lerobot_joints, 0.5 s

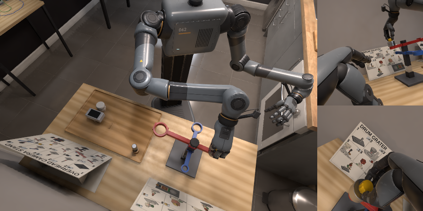R joints 72 31 -63 92 41 -100 92, 646 -22 318, 0 -1 -100, 90 -44 1, 20, tips 15 28 123, 25 66 124, 6 62 124, -14 42 57. L joints 7 19 39 95 93 -96 -43, 494 354 208, 15 -73 -67, -68 41 -60, 96, tips 17 13 122, 29 -106 123, 6 -107 125, -18 -107 121. Torso joints 745. Base. Camera 795 -291 976, -50 9 -86, 16 99 1
{"right_j1.pos": 72.2, "right_j2.pos": 31.3, "right_j3.pos": -62.6, "right_j4.pos": 92.4, "right_j5.pos": 40.6, "right_j6.pos": -100.3, "right_j7.pos": 92.4, "right_grip.pos": 20, "right_thumb_x.pos": 15.0, "right_thumb_y.pos": 27.6, "right_thumb_z.pos": 123.0, "right_index_x.pos": 25.2, "right_index_y.pos": 65.9, "right_index_z.pos": 124.4, "right_middle_x.pos": 5.6, "right_middle_y.pos": 61.7, "right_middle_z.pos": 123.6, "right_ring_x.pos": -13.5, "right_ring_y.pos": 42.4, "right_ring_z.pos": 56.7, "left_j1.pos": 6.6, "left_j2.pos": 19.0, "left_j3.pos": 38.8, "left_j4.pos": 95.1, "left_j5.pos": 93.5, "left_j6.pos": -96.2, "left_j7.pos": -42.6, "left_grip.pos": 100, "left_thumb_x.pos": 16.9, "left_thumb_y.pos": 12.7, "left_thumb_z.pos": 121.9, "left_index_x.pos": 29.1, "left_index_y.pos": -106.0, "left_index_z.pos": 123.5, "left_middle_x.pos": 5.6, "left_middle_y.pos": -106.9, "left_middle_z.pos": 124.6, "left_ring_x.pos": -18.0, "left_ring_y.pos": -107.0, "left_ring_z.pos": 121.0, "t1.pos": 744.6, "forward.pos": 0.0, "left.pos": 0.0, "turn_left.pos": 0.0}

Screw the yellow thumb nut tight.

{"right_j1.pos": 73.5, "right_j2.pos": 27.9, "right_j3.pos": -62.9, "right_j4.pos": 88.5, "right_j5.pos": 40.3, "right_j6.pos": -104.9, "right_j7.pos": 97.2, "right_grip.pos": 5, "right_thumb_x.pos": 20.7, "right_thumb_y.pos": 48.7, "right_thumb_z.pos": 116.5, "right_index_x.pos": 24.3, "right_index_y.pos": 54.0, "right_index_z.pos": 120.9, "right_middle_x.pos": 5.6, "right_middle_y.pos": 53.7, "right_middle_z.pos": 120.1, "right_ring_x.pos": -13.3, "right_ring_y.pos": 41.6, "right_ring_z.pos": 57.3, "left_j1.pos": 6.6, "left_j2.pos": 19.0, "left_j3.pos": 38.8, "left_j4.pos": 94.9, "left_j5.pos": 93.5, "left_j6.pos": -96.2, "left_j7.pos": -42.7, "left_grip.pos": 100, "left_thumb_x.pos": 16.8, "left_thumb_y.pos": 12.7, "left_thumb_z.pos": 122.0, "left_index_x.pos": 29.1, "left_index_y.pos": -106.0, "left_index_z.pos": 123.5, "left_middle_x.pos": 5.6, "left_middle_y.pos": -106.9, "left_middle_z.pos": 124.6, "left_ring_x.pos": -18.0, "left_ring_y.pos": -107.0, "left_ring_z.pos": 121.0, "t1.pos": 744.6, "forward.pos": 0.0, "left.pos": 0.0, "turn_left.pos": 0.0}
